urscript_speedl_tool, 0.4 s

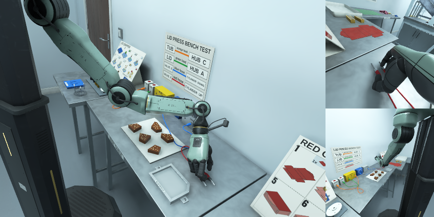R 229 624 600, 33 93 -18, -48 0 -88, 19, tips 22 29 128, 23 83 131, 8 52 89, -14 48 80. Base. Camera 641, 4 49 87, 100 -8 0

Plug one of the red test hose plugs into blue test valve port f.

speedl(in_tool([0.007, -0.038, 0.043, 0.00, 0.00, -0.01]), a=5)
rq_move(212)
set_thumb([0.000, 0.000, 0.000])
set_index([0.000, 0.000, 0.000])
set_middle([0.000, 0.000, 0.000])
set_ring([0.000, 0.000, 0.000])
set_base([0.000, 0.000, 0.000])
